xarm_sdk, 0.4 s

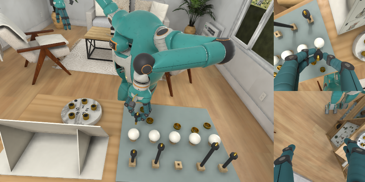R 353 -305 326, 0 0 -100, 0 100 0, 126, tips 0 -75 146, 12 74 147, -12 74 147. L 367 430 167, 1 0 -100, 40 -92 0, 15, tips 0 16 145, 12 -17 146, -12 -16 146. Base. Camera 697 740 646, -56 -55 -62, -75 65 10
right.set_servo_cartesian([352.9, -304.6, 325.6, 179.9, 0.2, 179.9])
right.set_gripper_position(850)
right.move_thumb(0.0, -74.9, 145.6)
right.move_index(11.5, 73.7, 146.7)
right.move_middle(-11.5, 73.7, 146.7)
left.set_servo_cartesian([366.7, 429.9, 166.7, 179.9, -0.5, 23.7])
left.set_gripper_position(101)
left.move_thumb(0.0, 15.6, 144.5)
left.move_index(11.5, -16.7, 145.8)
left.move_middle(-11.5, -16.5, 146.1)
base.move(0.0, 0.0, 0.0)

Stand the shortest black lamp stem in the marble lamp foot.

right.set_servo_cartesian([352.9, -304.6, 325.4, 179.9, 0.2, 179.9])
left.set_servo_cartesian([394.0, 317.9, 171.7, 180.0, 0.0, 24.2])
left.set_gripper_position(2)
left.move_thumb(0.0, 2.9, 139.0)
left.move_index(11.5, -5.8, 141.9)
left.move_middle(-11.5, -5.2, 142.3)
base.move(0.1, 0.1, 0.0)
